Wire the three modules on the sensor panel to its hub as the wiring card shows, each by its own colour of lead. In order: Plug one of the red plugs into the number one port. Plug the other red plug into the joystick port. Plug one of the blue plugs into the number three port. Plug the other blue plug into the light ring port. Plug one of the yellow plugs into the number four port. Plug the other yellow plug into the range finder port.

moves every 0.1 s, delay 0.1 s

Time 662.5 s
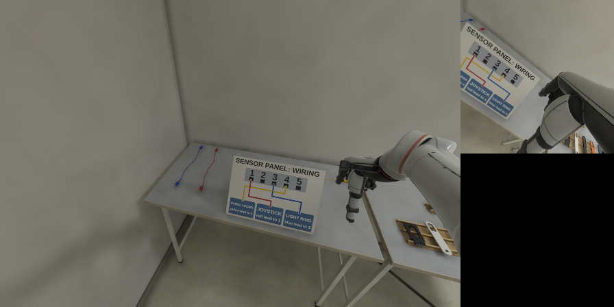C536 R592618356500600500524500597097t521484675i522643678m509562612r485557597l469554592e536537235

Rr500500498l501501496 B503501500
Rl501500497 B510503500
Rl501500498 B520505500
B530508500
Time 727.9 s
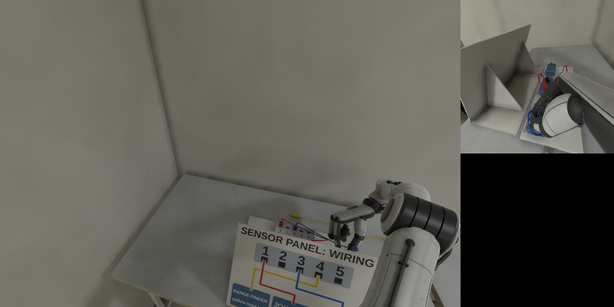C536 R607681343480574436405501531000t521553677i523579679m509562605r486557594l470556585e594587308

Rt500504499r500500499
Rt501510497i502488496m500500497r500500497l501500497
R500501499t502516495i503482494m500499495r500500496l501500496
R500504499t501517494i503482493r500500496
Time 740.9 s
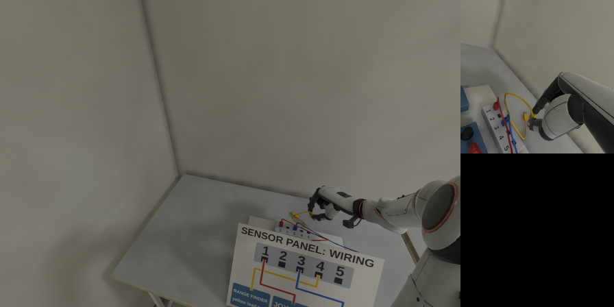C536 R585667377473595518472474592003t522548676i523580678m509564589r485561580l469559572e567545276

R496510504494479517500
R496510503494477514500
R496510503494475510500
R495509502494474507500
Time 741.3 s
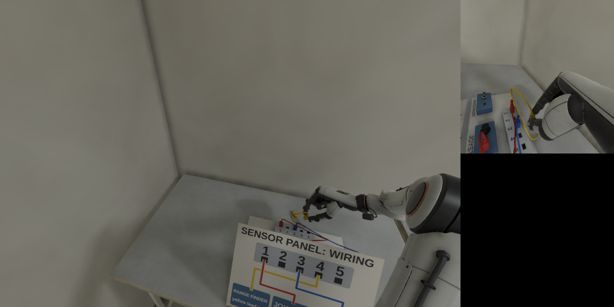C536 R582672377450586493445474579003t522548676i523580678m509564589r485561580l469559572e584564296

R494509502493474504500
R493509501493474501500
R493509500493474498500
R493508499494475496500
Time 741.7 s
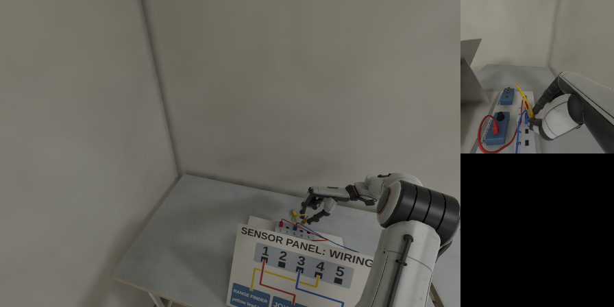C536 R580675376455583468421480558003t522548676i523580678m509564589r485561580l469559572e586577307

R494507499494478495500
R495505498495483496500
R496504498496488497500t501513496i502488496r500501499
R497502498498493498500t501511497i501490497
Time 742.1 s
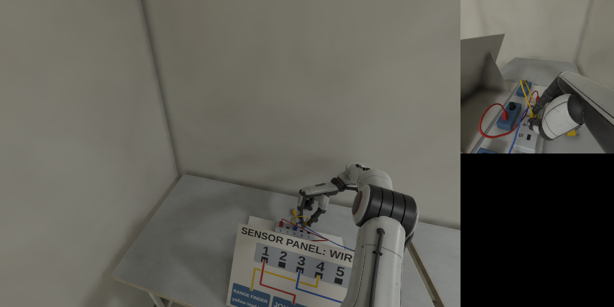C536 R579678374474582449406490532003t522548676i523580678m509564589r485561580l469559572e582590318

R498500499499497499500t501507498i501494498
R499499499t501506498i501494498
Rm500500501r500500501
Rl500500501
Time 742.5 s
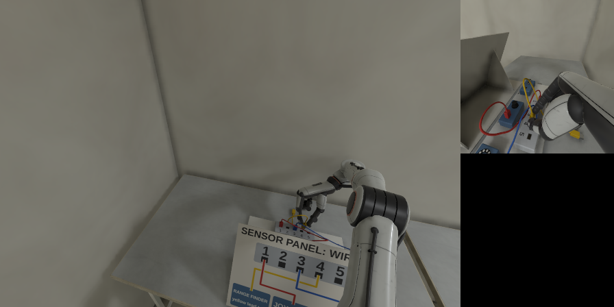C536 R579679374476582447405491529003t522548676i523581678m509564589r485561579l469559572e581591319

hold
hold
hold
hold
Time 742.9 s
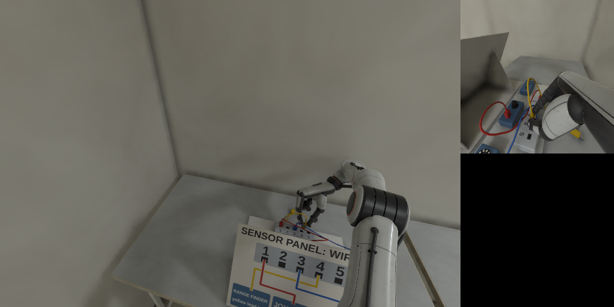C536 R579679374476582447405491530003t522548676i523581678m510564590r486561580l468559573e582591319

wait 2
R501505499500500502500
R501509499499501503500
R501508498l501500500
R500502498499500501500t501506499
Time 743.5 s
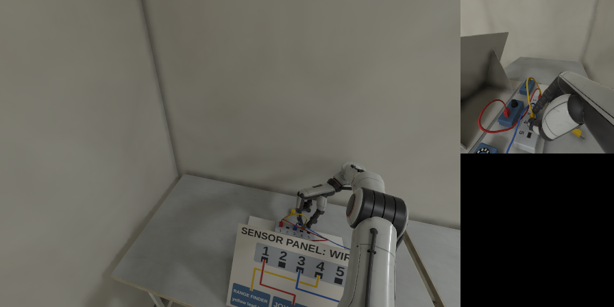C536 R579681374474580447405489530003t522548676i523581678m510564590r486561580l468559573e583594319

hold
Rr500499500
hold
R499500500500500501500
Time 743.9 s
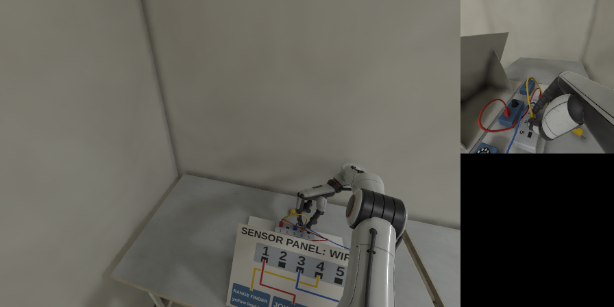C536 R579681374473580446405489530003t522548676i523581678m510564590r486561581l469559573e583595319

R499501500
R500502499500500501500
R500503499
R500504499
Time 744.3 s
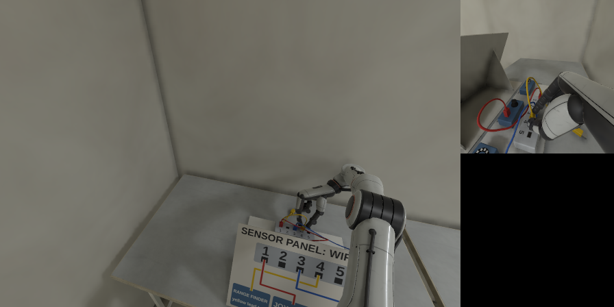C536 R579682374472580446406487530003t522548676i523581678m510564590r486561581l469559573e583596320

R500504499
R500505499
R499505498t500508498i501493498
R499504498t500510497i501492497r500501499
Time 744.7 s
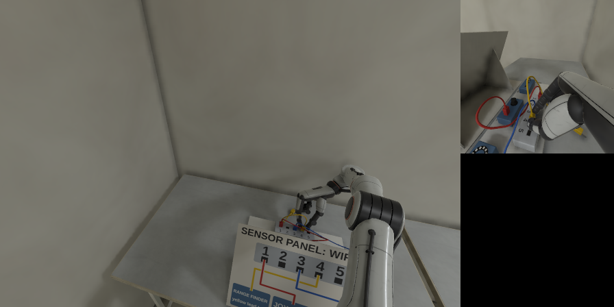C536 R579684374472580446406487530003t523547676i523580678m510564590r486561581l469559573e583598320

Rt500508498i501493498m500500499l501500499
Rt500507498i501494498
Rt500508498i501492498
Rt500510497i501491497
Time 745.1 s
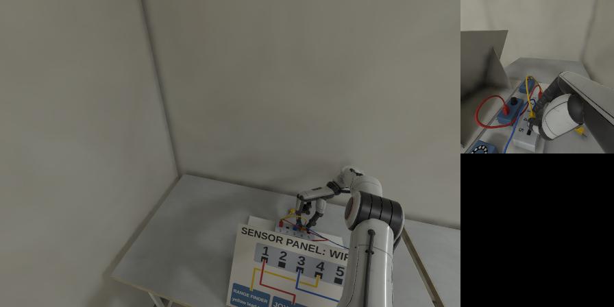C536 R579685374472580446406487530003t523548676i523580678m510564589r486561580l469559572e584598320

Rt500512496i502488496
Rt500514496i502487496
R499501498
R499502498i502487496
R500503498
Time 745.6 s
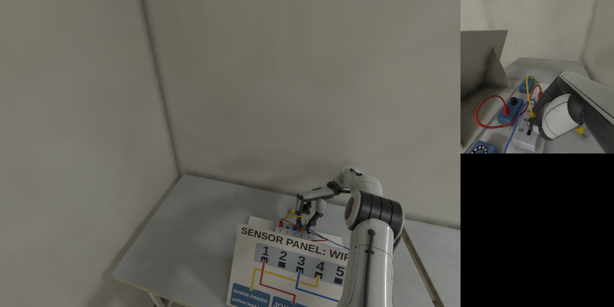C536 R579685374472580446406487530002t522548676i523580678m510564589r486561580l469559572e583598320

hold
hold
R499501499
hold
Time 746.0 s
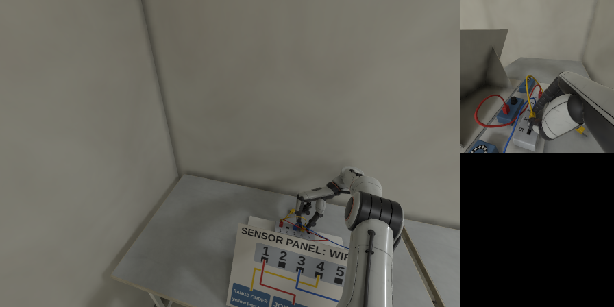C536 R579685374472580446406487530002t522548676i523580678m510564589r486561580l469559572e584598320

Rt500511497i501490497
R500501498t500504499i501497499
Rt500499500i500501500
Rt500499500i500501500
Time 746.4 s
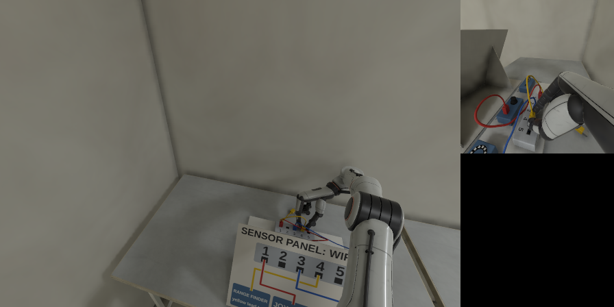C536 R579685374472580446406487530004t523547676i523581678m510564589r486561580l469559572e584598320

Rt500498500i500502500
R500500498
Rt500499500i499502500
Ri499502500
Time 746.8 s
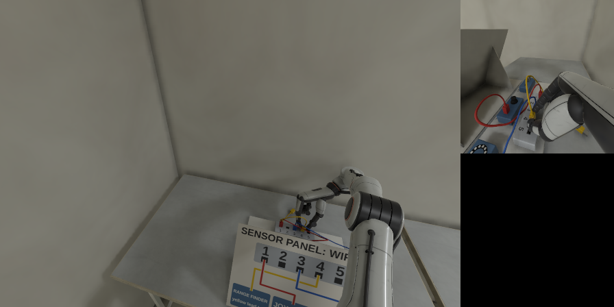C536 R579686374472580446406487530006t522545676i523582678m510564589r486561580l469559572e584598320

Rt500501500i499502500
R500499499t500502500
R500498499i499503501
R500494499
R500489499
R498488498r501500500l499500500
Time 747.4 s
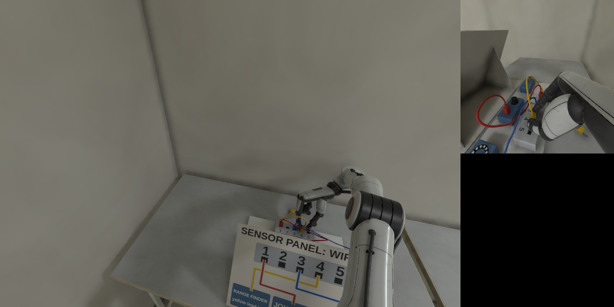C536 R579684374472580446406487530006t522547676i522584678m510564589r486561580l469559572e584598320

R497491497i500499500
R498494498i500502500m500498506r500497504l500498504
Rt499500500m500499506r499496505
Rm499499511r499497509l502498508
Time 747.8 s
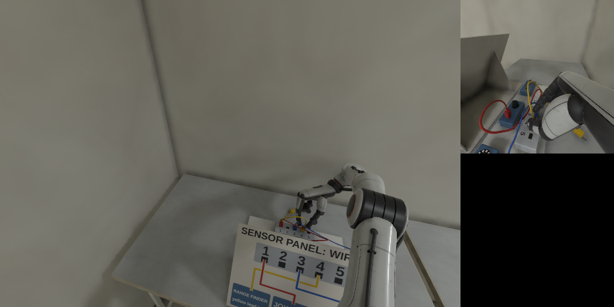C536 R578681373472580446406487530005t522547676i522585679m510562592r487559582l468557574e583594319

Rl501500505
Rt499502500i500496499m499500509r500500508l501499507
Rt500504500i501494499
Rt500504500i500494500
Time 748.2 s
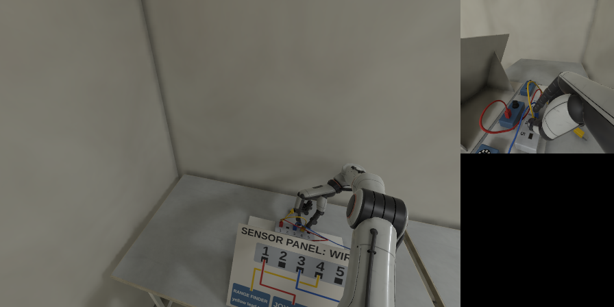C536 R578681373472580446406487530002t521549676i523583678m509562604r486557593l469556584e583595319

Rt500504500m500500501
Rt500504500i500496500
Rt500504500i501494500
Rt500504500
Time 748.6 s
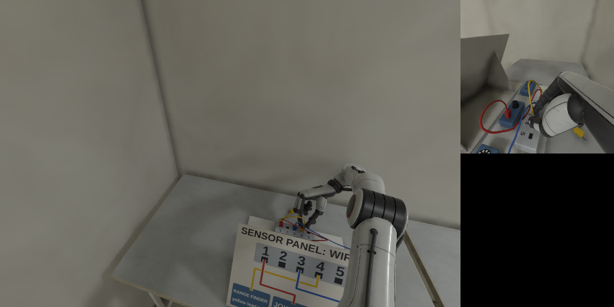C536 R578681373472580446406487530000t522553677i523578679m509562605r486557594l470555584e583595319

Rt500499500i501495500
Rt500507498i501492497m500500499r500500499
Rt501513496i502487495m500500495r500500496l501501496
Rt501519494i503484494
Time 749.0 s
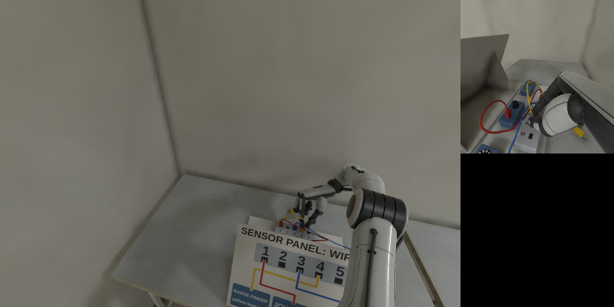C536 R578681373472580446406487530000t522553677i523575679m509562605r486557593l470556584e583595319

Rm500500495r500500496l501501496
R499500499m500500496r500500496l501501497
R499503499m500500496r500500496l501501497
R499505499m500500496r500501496l500501497
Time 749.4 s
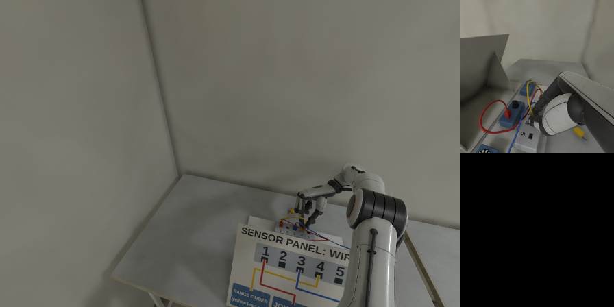C536 R578681374472580446406487530000t522554677i524575679m509562597r486557587l470557578e583595319

R499507499m500500496r500501496l500501497
R499509499m500500496r500501496l500501497
R499511499m501500496r499501496l500501497
R499510499m501501497l500501497
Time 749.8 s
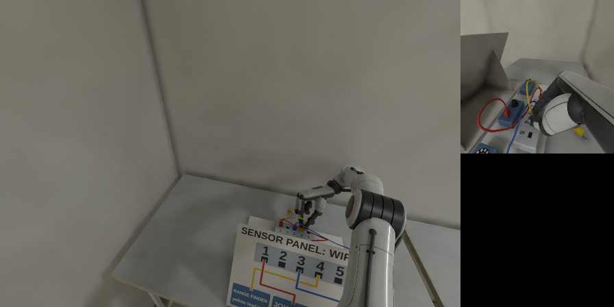C536 R578683374472580446406487530000t523554677i525575679m509562592r486558582l470559575e583596320

R500508498m500501497r499502498
hold
R499502497
R498497496
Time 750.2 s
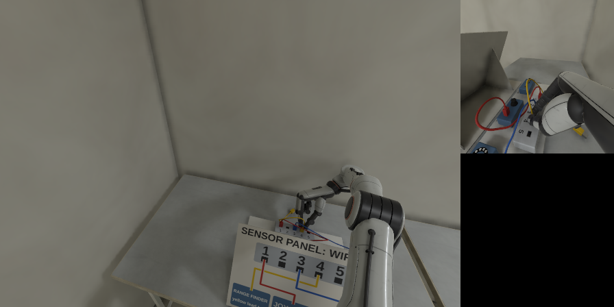C536 R579683375472580446406487531000t525555676i524576679m509563589r485560580l469559572e583597321

R498496496
hold
R499497499
hold
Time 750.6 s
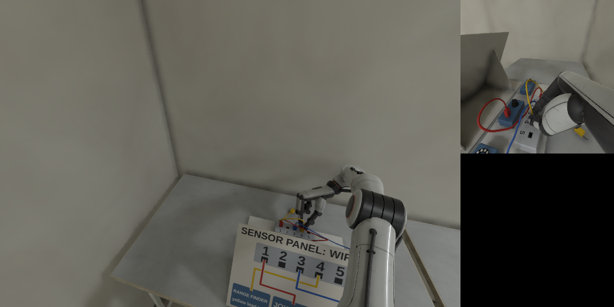C536 R578683373472580446406487530000t524555676i524576679m509563589r485560580l469559572e583595319

hold
R499498499t499515495m500501500r500501499
R499499499t499510497i501489496m500500503r500500502l501499502
R500498499t498502499i499499498m500498511r500499505l501498504
R500496501t498496500i499506499m500498509r500499509l501497510
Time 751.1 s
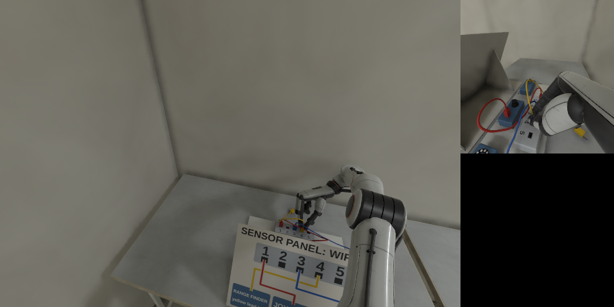C536 R578683373472580446406487530000t523555676i523577679m509563591r486560581l469559573e583595319

R503487506t498495500i499506499m500499511r500498506l501498506
R505480510t499495500i499506500m500500507r500499503l500499503
R504485507t500498500i500503500m500500503r500500503l500500503
Rm500500502r500500503
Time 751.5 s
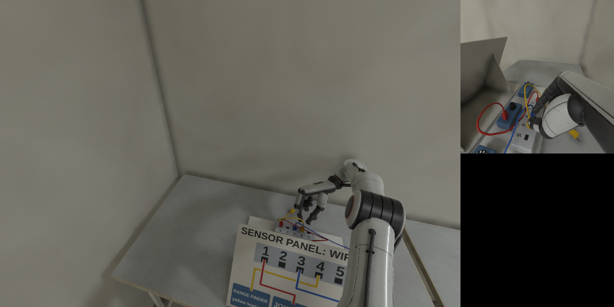C536 R580677377472580447406487530002t521549676i522583678m509562604r486558589l469556581e583597320

Rt500501500r500500503
R500500499r500499502l501499502
Rr500499502
hold
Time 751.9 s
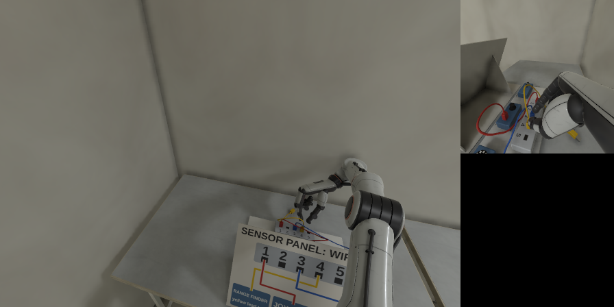C536 R580677377472580446406487530001t521550676i523583678m509561606r486558593l470555584e583597320

R500498499t500496500i499504500
R500495500503503499500t500490500i499509500
R500491502507506498500t500485500i499514500
R500490504512507495500t500488500i499512500
R499494507516508493500
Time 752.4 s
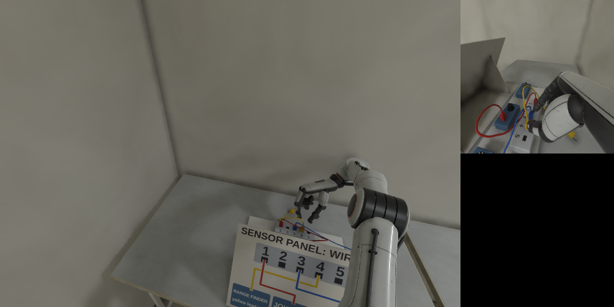C536 R580675378471583453407487535019t521538676i522594678m509562606r486557593l470555585e582588316

R496502510520508492500
R494509513524507490500
R492514514526506490500
R490516514527507490500
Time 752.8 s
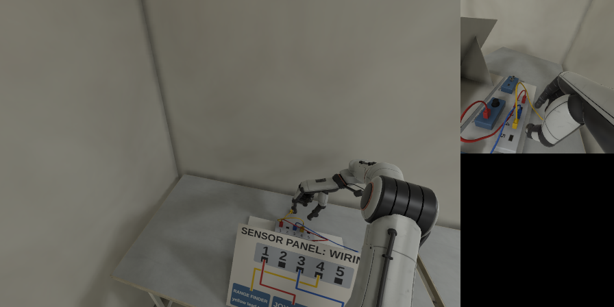C536 R579677384477595478410487541025t521534676i522599678m509562606r486557593l470555585e579574309

R491516513527509490500
R491511513526511491500
R492506512524513490500
R492503511521514489500
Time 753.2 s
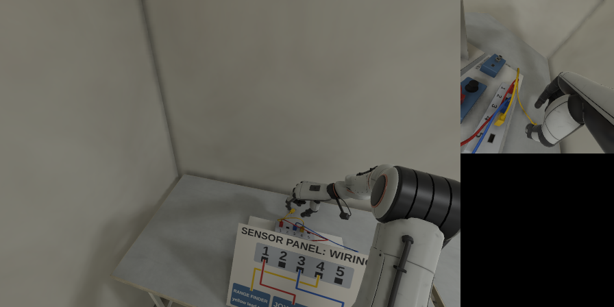C536 R575684393490598518413483547025t521534676i522599678m509562606r486557593l470555585e573561300

R492500509518515488500
R493499508514516487500
R494499507510515486500
R494500507506513486500
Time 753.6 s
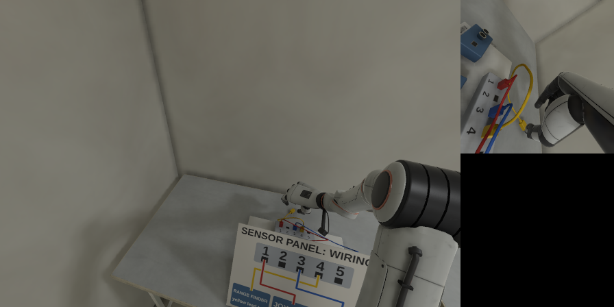C536 R574684399514590542422484561025t521534676i522599678m509562606r486557593l470555585e565553294

R495502506503512487500
R495503504501512489500
R496503503499510491500
R497503501498507494500
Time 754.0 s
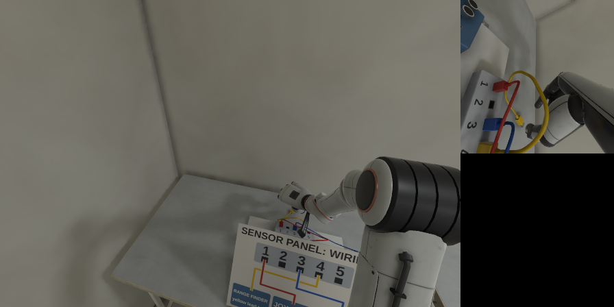C536 R573685402539583540434495575025t521534676i522599678m509562606r486557593l470555585e555550293

R498502500498503497500
R499500500500501498500
R500499500
hold
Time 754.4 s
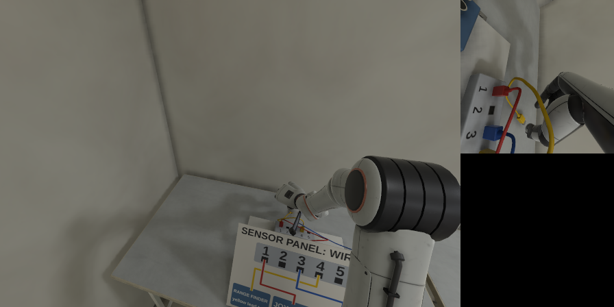C536 R573686402545582536438500578025t521534676i522599678m509562606r486557593l470555585e554550293

Rt500501500i500502500
R501503501500501501500t500505500i500497500
R503510504499502501500
R505516505499502501500t500504500
